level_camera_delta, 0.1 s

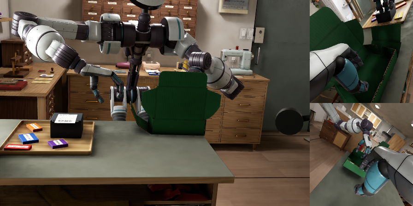R -175 356 1496, 34 94 4, 93 -34 11, 55, tips 22 20 153, 30 95 155, 6 96 154. L 138 415 1540, -2 100 -2, 51 2 86, 56, tips 22 -20 153, 30 -97 154, 6 -96 154. Base. Camera 1361, 1 24 97, 100 -6 0

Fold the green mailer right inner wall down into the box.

R500500500t500500500i500500500 L504536502501496498501t500500500i500500500m500500500 B500500500
